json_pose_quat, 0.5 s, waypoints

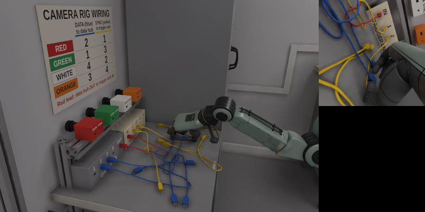R 644 135 4, 30 -43 -85, 92 37 14, 11, tips 21 35 128, 23 79 131, 8 52 90, -13 49 79. Camera 196 963 512, 53 -77 -36, -83 -56 0
{"arm": {"position": [0.644, 0.135, 0.004], "rotation": [0.258, 0.555, 0.785, -0.093], "gripper": 0.011, "thumb": [0.021, 0.035, 0.128], "index": [0.023, 0.079, 0.131], "middle": [0.008, 0.052, 0.090], "ring": [-0.013, 0.049, 0.079]}}

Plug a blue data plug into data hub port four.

{"arm": {"position": [0.636, 0.127, 0.004], "rotation": [0.274, 0.567, 0.772, -0.086], "gripper": 0.012, "thumb": [0.023, 0.035, 0.129], "index": [0.023, 0.078, 0.131], "middle": [0.008, 0.053, 0.089]}}
